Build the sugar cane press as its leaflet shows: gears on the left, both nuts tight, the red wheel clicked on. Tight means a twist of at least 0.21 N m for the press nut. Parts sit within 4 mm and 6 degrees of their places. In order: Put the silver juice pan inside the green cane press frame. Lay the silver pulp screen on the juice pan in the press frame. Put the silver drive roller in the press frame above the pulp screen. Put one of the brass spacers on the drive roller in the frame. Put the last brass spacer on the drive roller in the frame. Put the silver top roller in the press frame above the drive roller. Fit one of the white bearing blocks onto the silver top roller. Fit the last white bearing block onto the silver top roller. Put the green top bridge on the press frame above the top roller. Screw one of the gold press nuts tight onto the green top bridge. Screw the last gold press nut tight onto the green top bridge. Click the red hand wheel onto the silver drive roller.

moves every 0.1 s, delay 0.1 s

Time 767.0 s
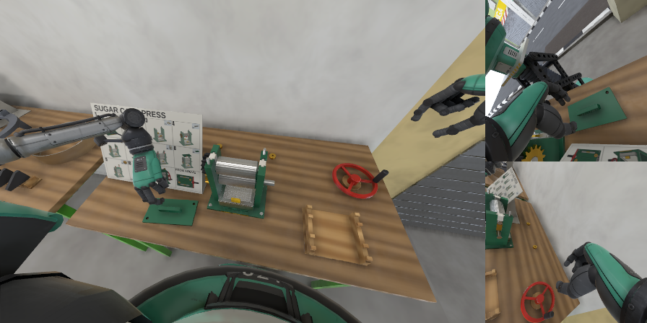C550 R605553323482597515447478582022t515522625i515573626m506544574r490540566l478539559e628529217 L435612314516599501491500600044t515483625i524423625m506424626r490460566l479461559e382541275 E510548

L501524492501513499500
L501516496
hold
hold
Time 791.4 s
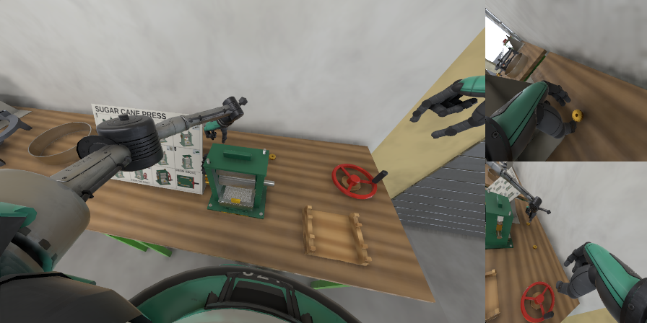C550 R605554323482597515447478582022t515522625i515573626m506544574r490540566l478539559e628529217 L472625392500600500586500449040t514481624i524426626m507426626r490460566l479461559e445555312 E510548

L499510499t501505500i500495500m500495500
L499519499
L499524499
L499524500t500501500
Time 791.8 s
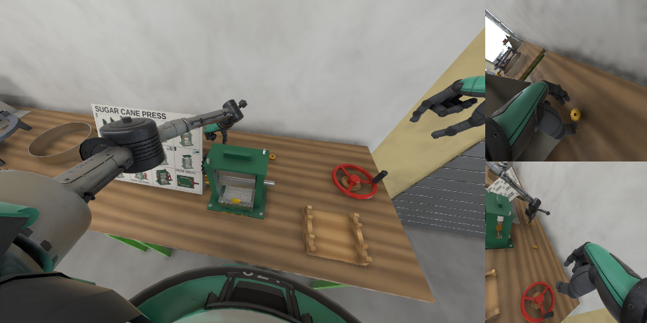C550 R605554323482597515447478582022t515522625i515573626m506544574r490540566l478539559e628529217 L471629392500600500586500449048t515485624i524422626m507422626r490460566l479461559e447556311 E510548

L500519500
L500513500
hold
hold
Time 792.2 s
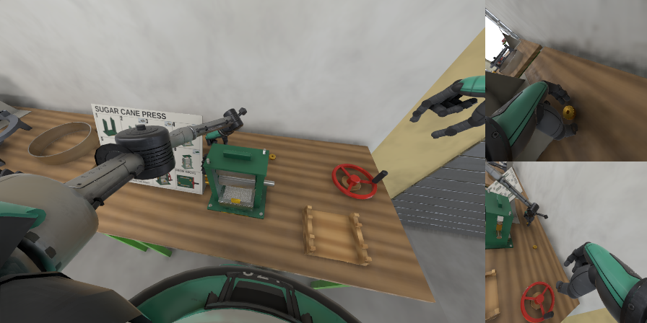C550 R605554323482597515447478582022t515522625i515573626m506544574r490540566l478539559e628529217 L471637392500600500586500449050t515486624i524421626m507421626r490460566l479461559e451560309 E510548

hold
hold
Lt500496500i500504500m500504500
L500500500t500491500i500509500m500509500
Lt500488500i500512500m500513500
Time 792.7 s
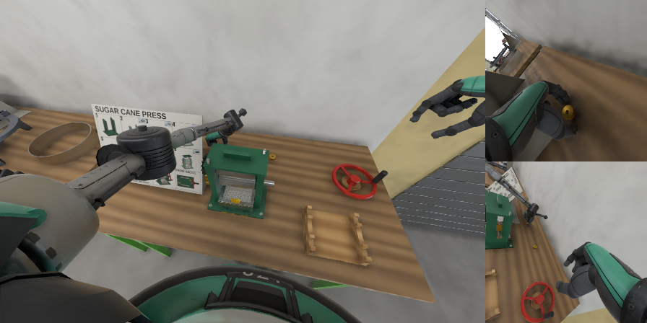C550 R605554323482597515447478582022t515522625i515573626m506544574r490540566l478539559e628529217 L471637392500600500586500449049t515485624i524421626m507421626r490460566l479461559e452560309 E510548

Lt500489500i500512500m500512500
Lt500491500i500506500m500506500
Lt500497500i500504500
Lt500495498i500503499m499505498
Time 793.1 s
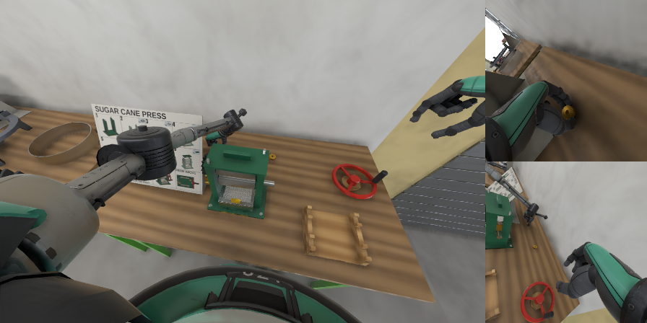C550 R605554323482597515447478582022t515522625i515573626m506544574r490540566l478539559e628529217 L471637392500600500586500449025t515474625i524435626m507434626r490460566l479461559e452560309 E510548

Lt501485495i499508497m499510496r500500497l500500498
L500499500t502479493i498510496m499512495
L500494500t501487496i499505498m500507497r500500497l501500497
L500488500m500507497r500500497l501500497
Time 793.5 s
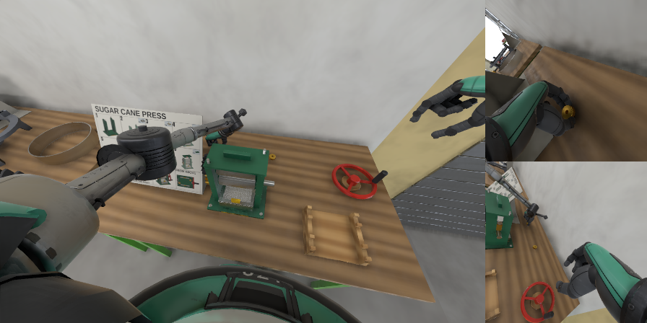C550 R605554323482597515447478582022t515522625i515573626m506544574r490540566l478539559e628529217 L471637392500600500586500449022t516473624i524436625m506435625r490460564l479461558e452560309 E510548

L500478499500501500500t500487497i499506499m500508497r500500497
L501469497500502500500t500486497r500500497l500500498
L504457493500505500500t501482495i499508498m500510496r500500497l500500498e468481506
L508448489500507500500t501480494i499509497m500511496l500500498e466477505
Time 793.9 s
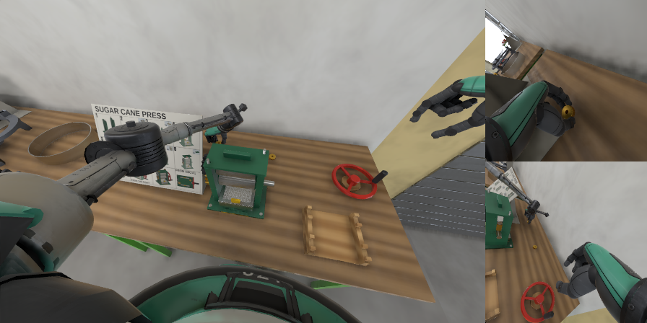C550 R605554323482597515447478582022t515522625i515573626m506544574r490540566l478539559e628529217 L472630391500600500585501448023t515473624i523436625m506435625r491460561l479461555e446557311 E510548

L509443486500509500500t501478493i499511497m500513495r500499497l500499498e468476504
L511441485499510500500t501480494i499510497m500512496l500499498e474477502
L511441485499510500500t501481495i499509498m500511496e479477501
L511442485499510500500t502482495i498507498r499499499l500499499e484477501
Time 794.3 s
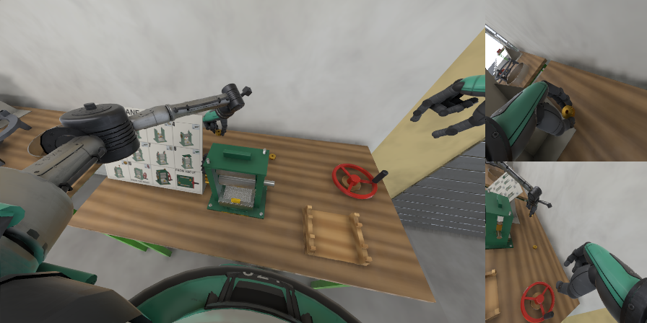C550 R605554323482597515447478582022t515522625i515573626m506544574r490540566l478539559e628529217 L475608387500600501579501438022t515473624i524437625m506435625r491460558l479460552e433548312 E510548

L511442485499510500500t502484496m499509497e487477501
L512443485499510500500t502486496i499505498m499508497r499499499l500499499e491478501
L512448484499511500500t501488497r500498499e492480500
L514455482499512500500t501490498i499504499m500507498e493483499
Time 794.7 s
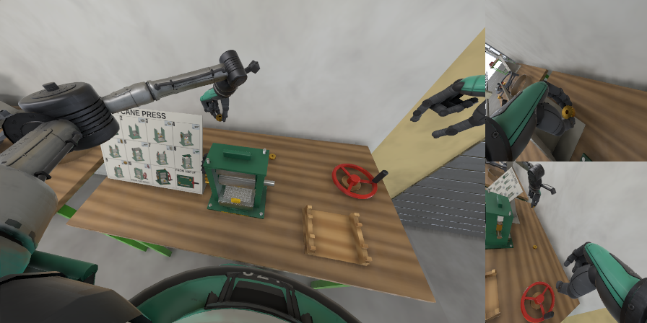C550 R605554323482597515447478582022t515522625i515573626m506544574r490540566l478539559e628529217 L480584381500600501569501428022t515473624i524437625m506435626r490459557l478459551e427539313 E510548

L517469477499515500500i499504499e491487498
L519481474500517500500e492493498
L518492476500516500500
L517496478500515500500
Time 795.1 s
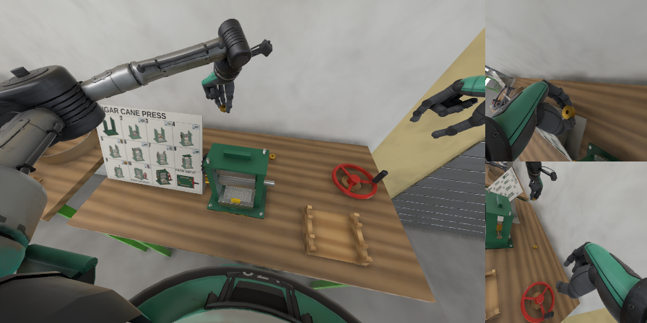C550 R605554323482597515447478582022t515522625i515573626m506544574r490540566l478539559e628529217 L486571372500600501554500416023t515474624i524437625m506435626r490457556l478458551e424534312 E510548

L522500471499520500500t501490498m500506498
L529500463499525500500
L533500456499530500500t500491498i499503499
L536499453500532500500
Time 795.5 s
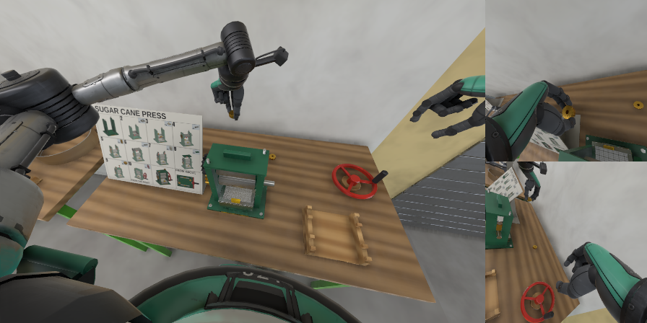C550 R605554323482597515447478582022t515522625i515573626m506544574r490540566l478539559e628529217 L495570360500600500529501404023t515474624i524437625m506435626r490457556l478458551e421535311 E510548

L536499451500532500500e499499500
L535500453499531500500
L529502461499527500500
L523505470499521499500
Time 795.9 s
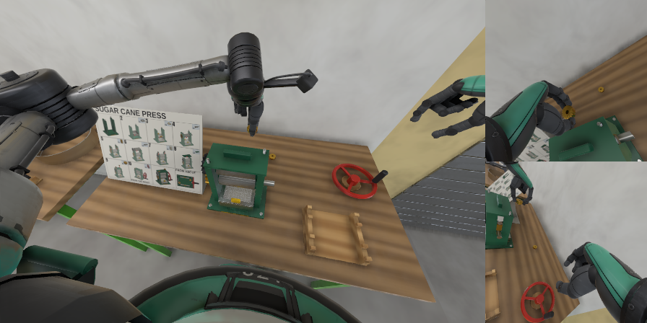C550 R605554323482597515447478582022t515522625i515573626m506544574r490540566l478539559e628529217 L510570341499600501485501401023t515474624i523436625m506435626r490457556l478458551e421535311 E510548

L514511482499513499500
L507515490499506499500
L502511497
hold
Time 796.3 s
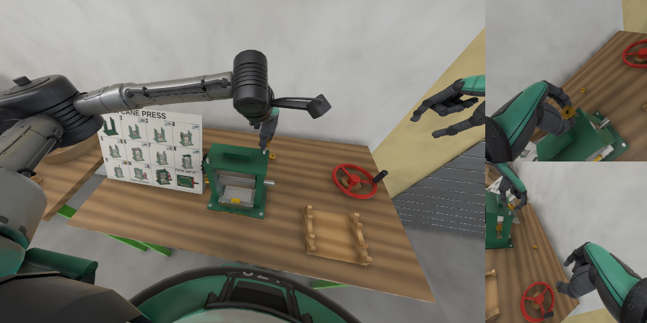C550 R605554323482597515447478582022t515522625i515573626m506544574r490540566l478539559e628529217 L516574333500600500465500406023t515474624i523436625m506435626r490457556l478458551e422537311 E510548

L500499500500500500500
L500499500
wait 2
L501500501
L501501501
L501503501
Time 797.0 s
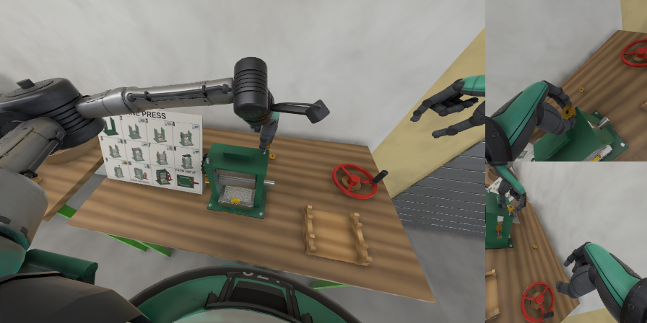C550 R605554323482597515447478582022t515522625i515573626m506544574r490540566l478539559e628529217 L517575333500600500465500406023t515474624i523436625m506435626r490457556l478458551e422538311 E510548

L500505500
L500505500
L500505500
L500505500
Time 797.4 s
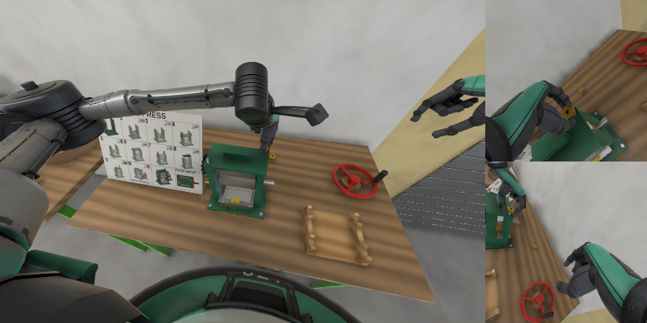C550 R605554323482597515447478582022t515522625i515573626m506544574r490540566l478539559e628529217 L517577333500600500465500407023t515474624i523436625m506435626r490457556l478458551e422539311 E510548

L500506500
L500505500
L499504500
hold
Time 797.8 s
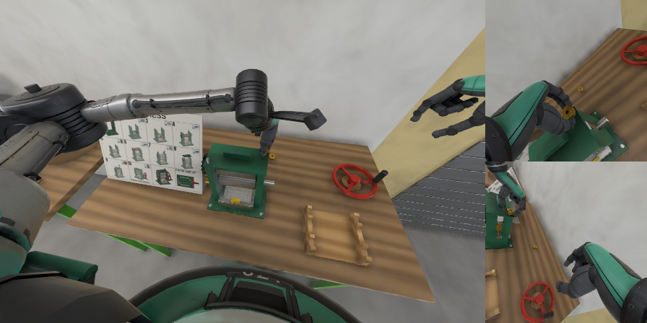C550 R605554323482597515447478582022t515522625i515573626m506544574r490540566l478539559e628529217 L517579333500600500465500406023t515474624i523436625m506435626r490457556l478458551e422540311 E510548

hold
L500499500500503500500
L500500500500518500500e486496495
L499500500500534500500
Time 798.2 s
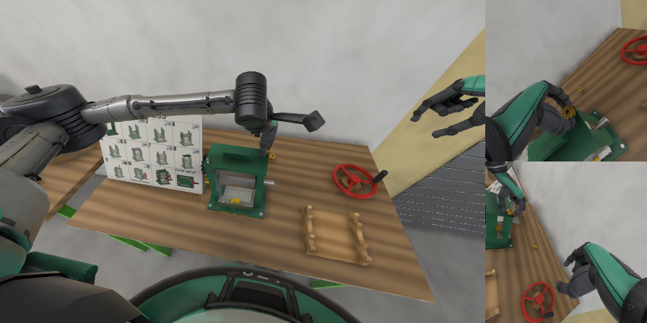C550 R605554323482597515447478582022t515522625i515573626m506544574r490540566l478539559e628529217 L517580333500600500463500407023t515474624i523436625m506435626r490457556l478458551e422540311 E510548

L499499500500544500500
L499500500500546499500t499489497m500506497
L499500500499546499500
L500499500499543499500t499489497i500504499
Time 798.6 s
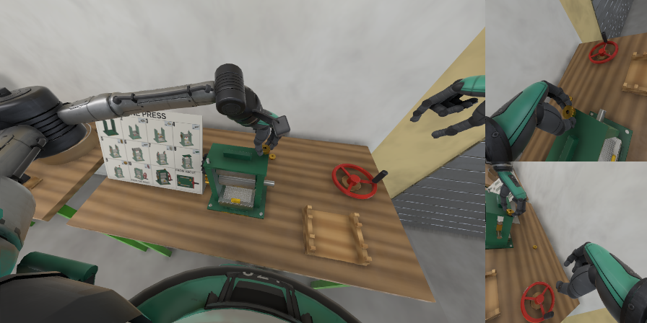C550 R605554323482597515447478582022t515522625i515573626m506544574r490540566l478539559e628529217 L517580333499600500421499439023t516474624i523436625m506436626r490457556l478458551e413539307 E510548

L500499501500529499500t499487497i500506499m500508497
Lt499485496i499507499m500509497
L500499501500503499500t499484496
Lt499485496
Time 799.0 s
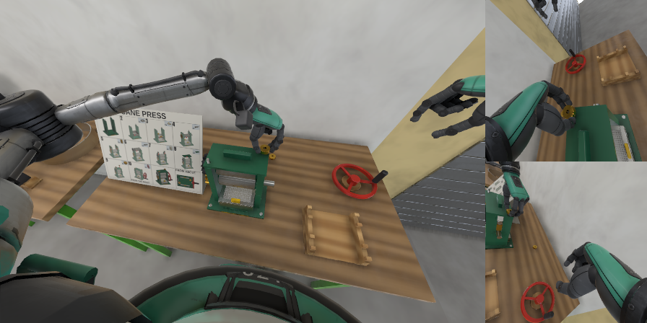C550 R605554323482597515447478582022t515522625i515573626m506544574r490540566l478539559e628529217 L517580333500600500403500475023t516473624i524436625m507436625r490457556l478458551e412540307 E510548

Lt498487496i499505498m499508497
Lt498488497i499504498m499507497
L500500500500498500500t499494499i500502500m500503499
L500500500500495500500t500499500i500500501m501500500
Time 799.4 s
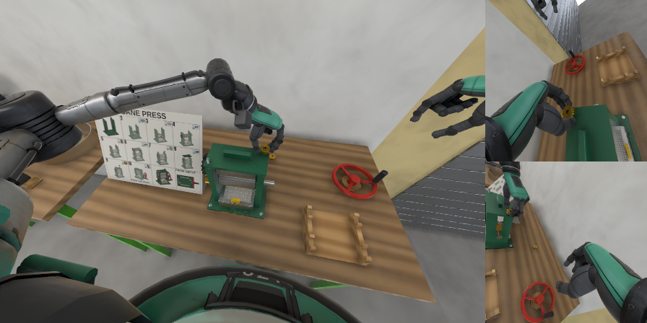C550 R605554323482597515447478582022t515522625i515573626m506544574r490540566l478539559e628529217 L517580333500600500403500476023t516474624i524436625m506436625r490457556l478458551e412541307 E510548

L500501500500486500500t500501500i500499500m501499500e498495500
L499501500500472501500t500501500i500498500m500498500
L499501500500461501500t500502500i500498500m500498500
L500500500500457500500t500503500i500497500m500497500
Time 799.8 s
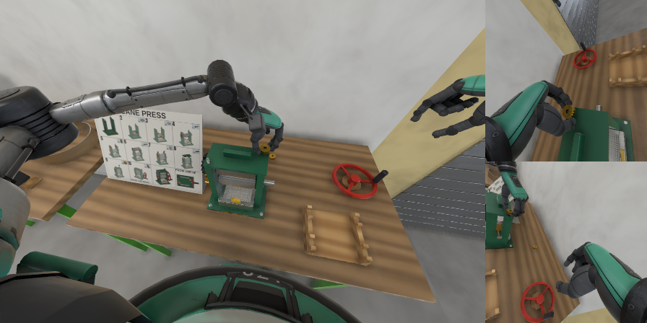C550 R605553323482597515447478582022t515522625i515573626m506544574r490540566l478539559e628529217 L516580333500600500413500451027t516476625i524434626m507434626r490457556l478458551e412539306 E510548

L501500499500457500500t500506500i499491500m500493500r500500503l500501503
L501500499500457500500t500504500i500493500r500501504
L502500503501465501500t500502500r500502507l501502506
L503500508501481501500l500501504
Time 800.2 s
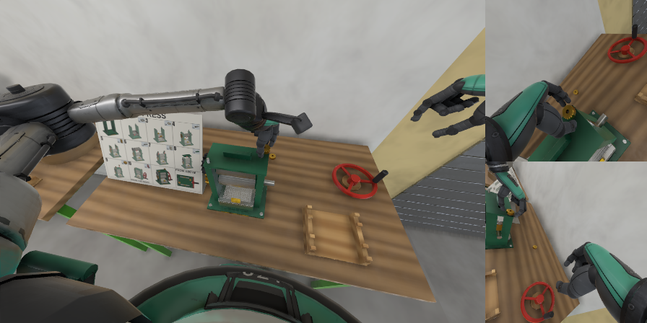C550 R605553323482597515447478582022t515522625i515573626m506544574r490540566l478539559e628529217 L517580333501600500456500410039t516480625i524427626m507427626r490458559l478459553e418539310 E510548

L501500512t499499500r500500504l500500502
L494500515r500500502l500500502
L494500518i500500499r500500502e496496499
L500500520t498491499
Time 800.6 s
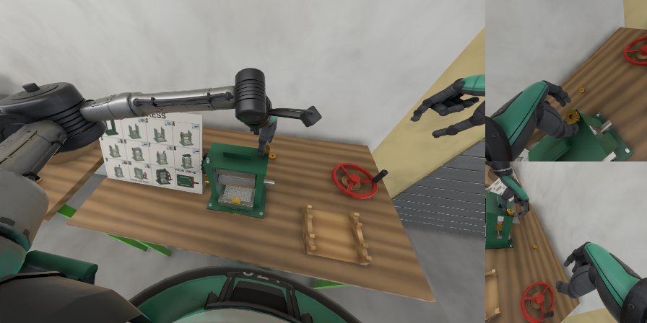C550 R605553323482597515447478582022t515522625i515573626m506544574r490540566l478539559e628529217 L516580338500600500465500406047t516488625i524426626m507427626r490459564l478460557e422539312 E510548

L510500516t500487499l500500502
L519500508t504485499r500501501
L521500497t508486499
L516500485t511491499
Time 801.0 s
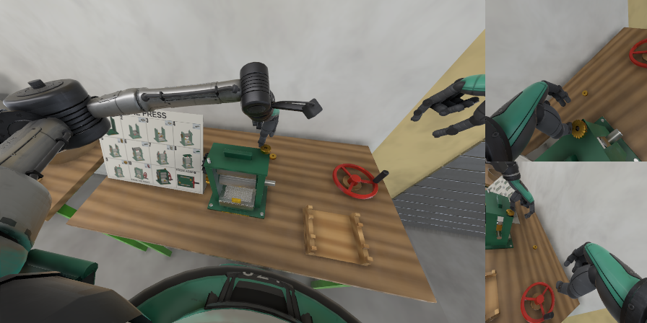C550 R605553323482597515447478582022t515522625i515573626m506544574r490540566l478539559e629529216 L520580342500600501465500406035t507476623i524426625m507427626r490460566l478461559e425538312 E510548

L505500479t510500500
L493501480t506506501
L484501489t501510502
L480501499t497513503
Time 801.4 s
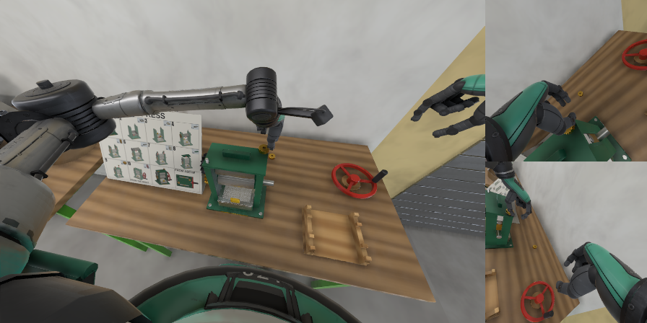C550 R605553323482597515447478582022t515522625i515573626m506544574r490540566l478539559e627529217 L520580336500600501465501406026t523467622i524426625m507427626r490460566l478460560e426539313 E510548

L482502510t494514503
L488502518t490512502
L498501520t487503501e502496501
L508501517t486493500
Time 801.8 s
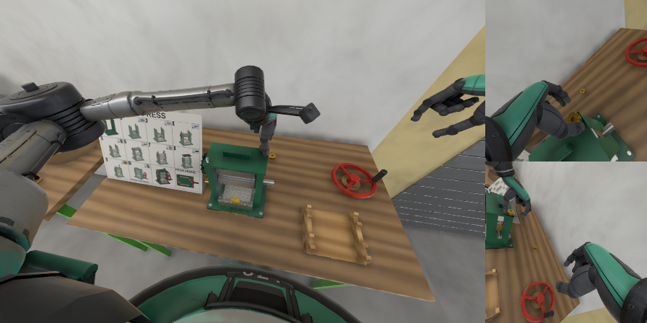C550 R605553323482597515447477582022t515522625i515573626m506544574r490540566l478539559e628529217 L516580339500600500465500406053t528494625i524426625m507427626r490460566l478460560e422539312 E510548

L514501510t486483500
L515501501t488475500
L510501494t488468498
L501501489t491464497
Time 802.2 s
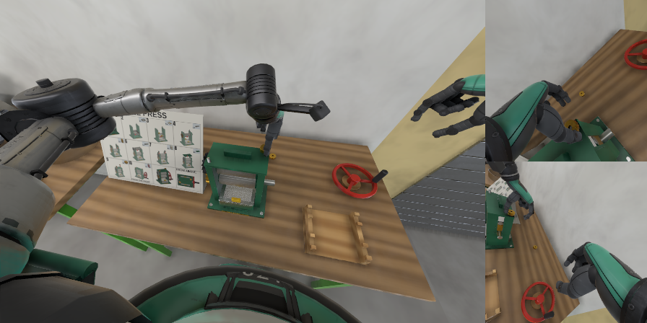C550 R605553323482597515447478582022t515522625i515573626m506544574r490540566l478539559e628529217 L522580340500600500465500406058t516499624i524426625m507427626r490460566l478460560e427538314 E510548

L490501491t492468495
L482500497t494473495
L479500507t493479495
L482500518
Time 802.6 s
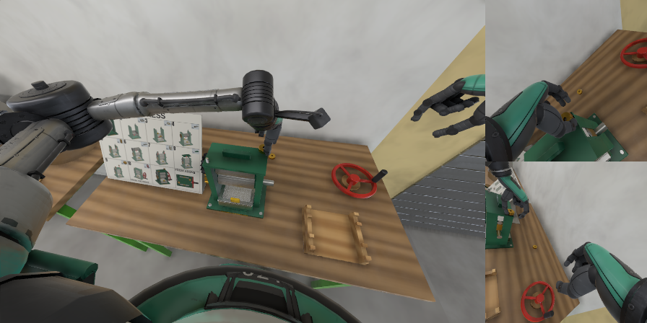C550 R605553323482597515447477582022t515522625i515573626m506544574r490540566l478539559e627529217 L519580335500600500465500406036t518477624i524426625m507427626r490460566l478460560e424539313 E510548

L490500525
L503500527t493478495
L515501515t501486497
L520500501t506510503e515498505
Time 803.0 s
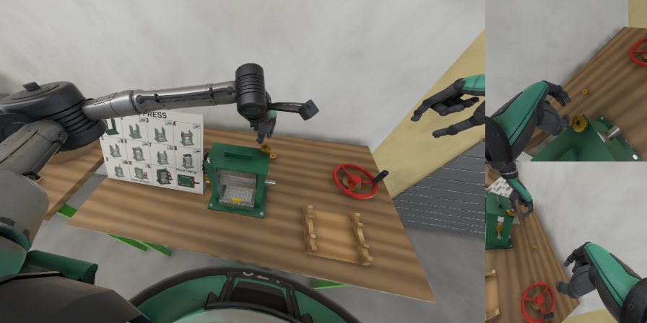C550 R605553323482597515447478582022t515522625i515573626m506544574r490540566l478539559e629529216 L518580342500600500465500406021t507463620i524426625m507427626r490460566l478460560e423539311 E510548

L516499489t507517504e513497504
L507498482t507517504
L496500482t504511502
L486502485t501514502
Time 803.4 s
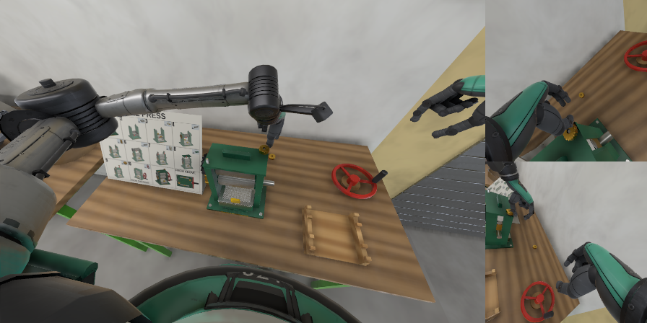C550 R605554323482597515447478582022t515522625i515573626m506544574r490540566l478539559e628529217 L522580339500600501464501407027t516468622i524426625m507427626r490460566l478460560e427538313 E510548

L480502494t497516502
L479502504t492517502
L484502514t490512501
L493501520t490503500
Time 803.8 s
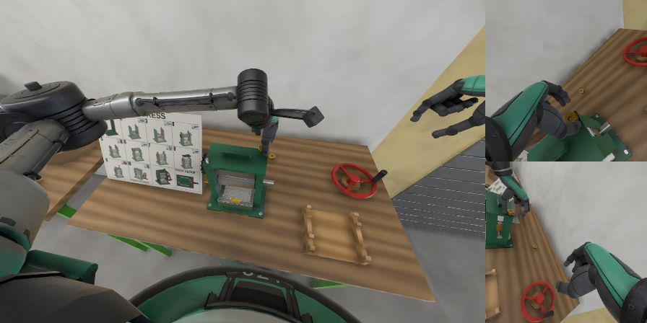C550 R605554324482597515447478582022t515522625i515573626m506544574r490540566l478539559e628529217 L517580337500600501465500407047t522489625i524426625m507427626r490460566l478460560e422539312 E510548

L505501519t490495500
L515500511t493489500
L519500501t498484500
L517499490t507481501e513498504
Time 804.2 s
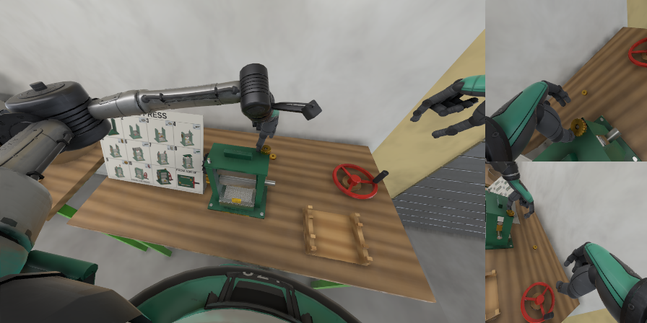C550 R605553323482597515447478582022t515522625i515573626m506544574r490540566l478539559e629529217 L519581342499600500464500407053t501495623i524426625m507427626r490460566l478460560e425539312 E510548

L510499483t512480501e506497502
L501499481t519482501
L494500485t523485502
L491499493t525491502
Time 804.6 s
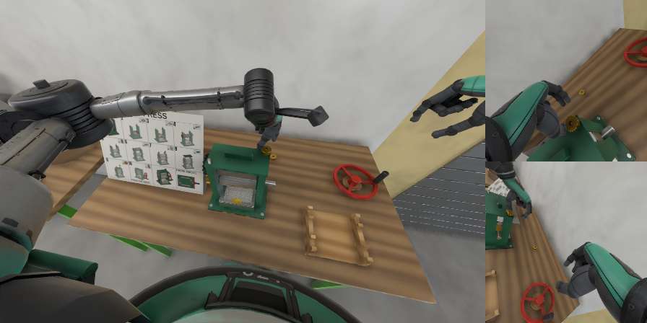C550 R605554323482597515447478582022t515522625i515573626m506544574r490540566l478539559e629529216 L520581337499600501464500407034t495475621i524426625m507427626r490460566l478460560e426539312 E510548

L492499503t525495502
L496499512t522496500
L504500515t523497499
L514500514t522496498
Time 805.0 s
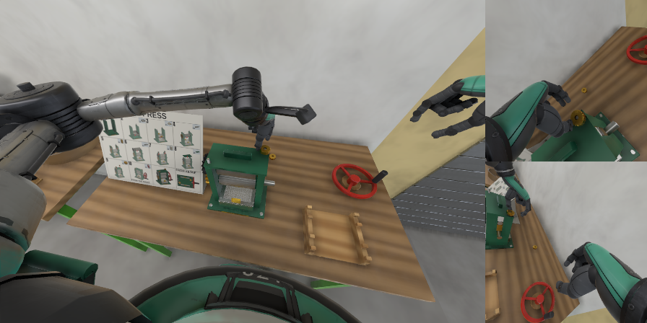C550 R605553324482597515447478582022t515522625i515573626m506544574r490540566l478539559e629529217 L515580340499600501464500407035t511476624i524426625m507427626r490460566l478460560e421539311 E510548

L520501505t518498499
L522500493t517500500
L514500485t505505501
L503499482t491507502
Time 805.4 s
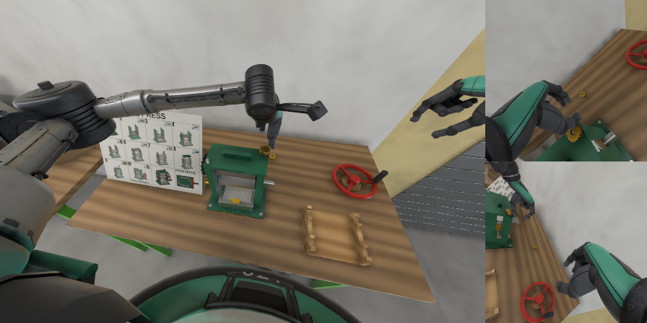C550 R605554323482597515447478582022t515522625i515573626m506544574r490540566l478539559e628529216 L522581341500600500464500407031t531473623i524426625m507427626r490460566l478460560e426539312 E510548

L491499485t487507501
L483500491t487505501e484497496
L482500501t491502500
L484500511t491501500
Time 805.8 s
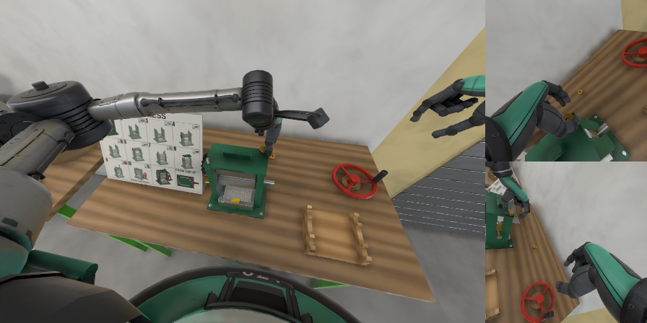C550 R605553323482597515447478582022t515522625i515573626m506544574r490540566l478539559e628529217 L519580335500600501464501407039t524480624i524426625m507427626r490460566l478460560e425539312 E510548

L492500518t490498500
L501500522t490492499
L511500517t492486499
L518500508t498482499
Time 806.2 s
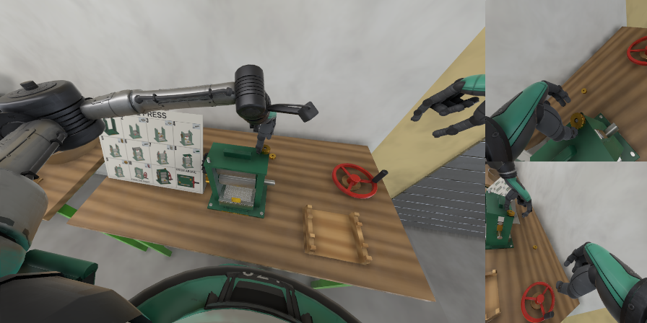C550 R605553323482597515447478582022t515522625i515573626m506544574r490540566l478539559e629529217 L517580341499600500464500407050t509491624i524426625m507427626r490460566l478460560e423539312 E510548

L519500496t505483499
L514499485t509488500
L508499482
Lt509505502
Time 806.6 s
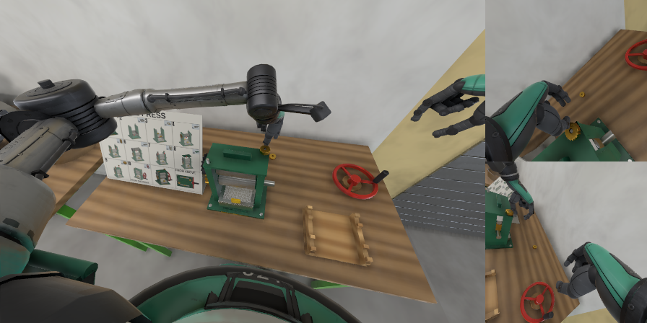C550 R605554323482597515447478582022t515522625i515573626m506544574r490540566l478539559e628529216 L522580339500600501464500407024t508465621i524426625m507427626r490460566l478460560e427539312 E510548

L500501494t508512503
Lt507516503
Lt504518503
Lt501517503
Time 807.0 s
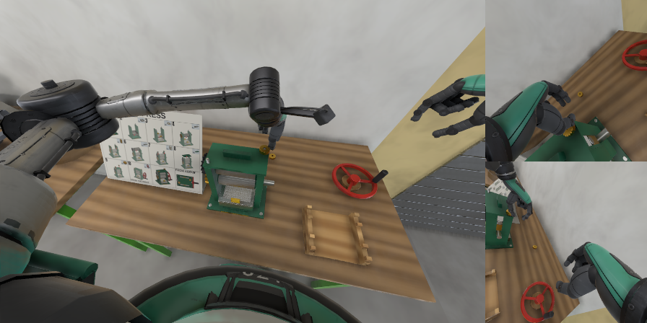C550 R605553323482597515447478582022t515522625i515573626m506544574r490540566l478539559e628529217 L522580337500600501464500407030t520472623i524426625m507427626r490460566l478460560e428539313 E510548

L497500498t497513501
L491500495t496509501
L485499495t495504500
L482499501t495501500
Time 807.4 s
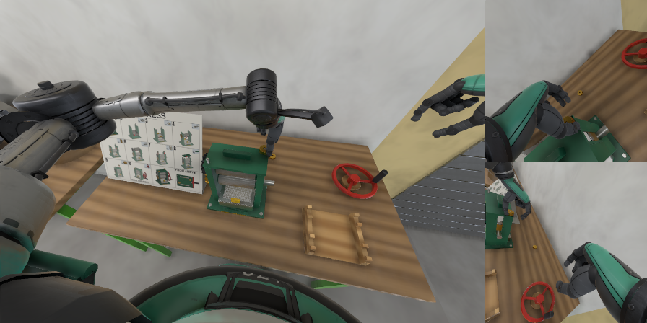C550 R605553323482597515447478582022t515522625i515573626m506544574r490540566l478539559e628529217 L520580336500600501464500407045t519487625i524426625m507427626r490460566l478460560e426539313 E510548

L485500509t495497500e485497495
L494500516t496495499e494496498
L503500518t497492499
L513500513t499490499
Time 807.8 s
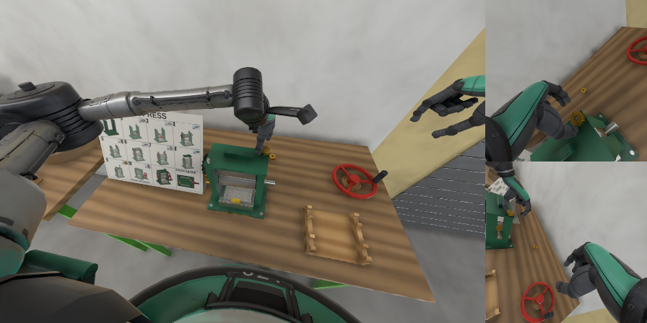C550 R605554324482597515447478582022t515522625i515573626m506544574r490540566l478539559e628530217 L516581340500600500464500407049t512490625i524426625m507427626r490460566l478460560e422539311 E510548

L519500506t503487500
L519499495t508486500
L515499485t512489500
L506499479t514494501
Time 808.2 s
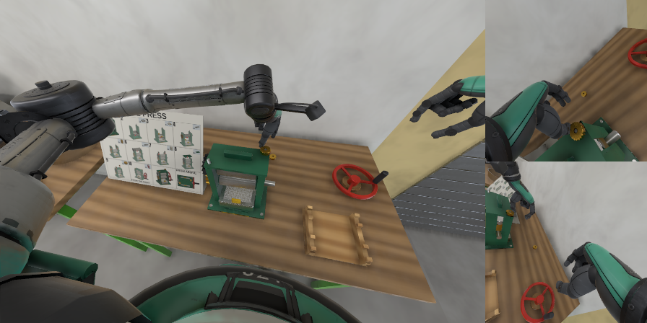C550 R605554323482597515447478582022t515522625i515573626m506544574r490540566l478539559e629529216 L520581341499600500464500407034t502476622i524426625m507427626r490460566l478460560e426539312 E510548

L498499479t514502502
L487501486t513512503
L483502495t510521505
L485503506t506526506
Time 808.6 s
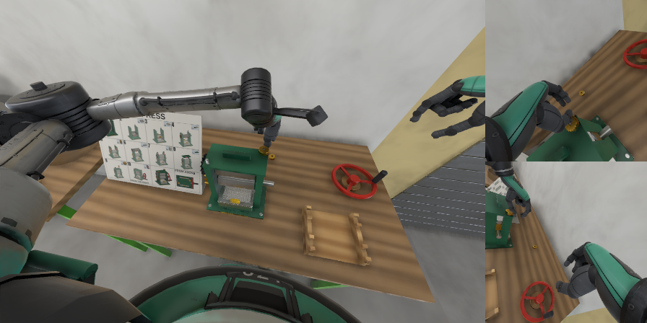C550 R605554323482597515447478582022t515522625i515573626m506544574r490540566l478539559e627529217 L518580337500600501464501407016t520458619i524426625m507427626r490460566l478460560e424539312 E510548

L492504513t500531506
L503506514t497534505e504499502
L511507510t495533504e513499505
L517507499t493530502e517500506
